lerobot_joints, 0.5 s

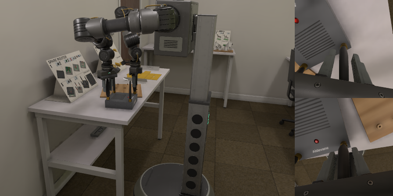R joints 91 -7 -127 122 -57 -18 -150, 308 -44 118, 0 0 -100, 8 -100 0, 34. L joints 82 15 -110 107 -72 -13 147, 428 111 118, 0 0 -100, 57 82 0, 34. Torso joints 855. Base. Camera -197 1455 596, 25 -91 -34, -96 -28 2
{"right_j1.pos": 91.2, "right_j2.pos": -7.2, "right_j3.pos": -126.6, "right_j4.pos": 122.3, "right_j5.pos": -57.1, "right_j6.pos": -17.7, "right_j7.pos": -150.5, "right_grip.pos": 31, "left_j1.pos": 82.4, "left_j2.pos": 15.0, "left_j3.pos": -109.6, "left_j4.pos": 107.4, "left_j5.pos": -71.7, "left_j6.pos": -13.3, "left_j7.pos": 147.1, "left_grip.pos": 31, "t1.pos": 855.2, "forward.pos": 0.0, "left.pos": 0.0, "turn_left.pos": 0.0}

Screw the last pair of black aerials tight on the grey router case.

{"right_j1.pos": 91.8, "right_j2.pos": -7.8, "right_j3.pos": -127.5, "right_j4.pos": 122.1, "right_j5.pos": -56.0, "right_j6.pos": -17.4, "right_j7.pos": -169.1, "right_grip.pos": 0, "left_j1.pos": 83.2, "left_j2.pos": 14.8, "left_j3.pos": -110.9, "left_j4.pos": 107.6, "left_j5.pos": -70.3, "left_j6.pos": -13.0, "left_j7.pos": 165.8, "left_grip.pos": 0, "t1.pos": 855.5, "forward.pos": 0.0, "left.pos": 0.0, "turn_left.pos": 0.0}
